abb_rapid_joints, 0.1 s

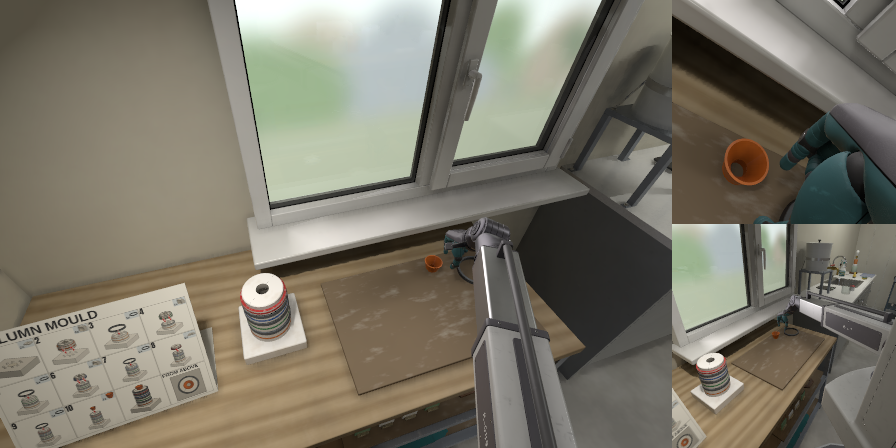R joints -8 83 191 16 -51 -26, 795 157 117, -3 0 -100, 88 47 -3, 25, tips 15 17 122, 15 78 123, 6 36 86, -9 32 78, -19 32 70. Torso joints 717. Base. Camera 31 205 883, 68 30 -68, 40 -92 0
MoveAbsJ [-7.8,83.5,191.2,15.7,-51.1,-26.2], vmax, fine, tool0;
g_MoveTo 25.5;
Set_thumb [15.0,16.9,122.0];
Set_index [15.4,78.3,122.8];
Set_middle [5.8,36.3,86.3];
Set_ring [-9.0,31.8,78.4];
Set_little [-18.5,32.4,70.2];
Set_torso [716.9];
Set_base [0.0,0.0,0.0];

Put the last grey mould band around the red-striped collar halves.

MoveAbsJ [-5.7,82.4,213.2,11.2,-48.5,-21.4], vmax, fine, tool0;
g_MoveTo 25.3;
Set_thumb [15.1,16.8,122.0];
Set_index [15.3,78.1,122.7];
Set_middle [5.7,36.4,86.4];
Set_ring [-9.2,31.8,78.3];
Set_little [-17.6,31.8,70.1];
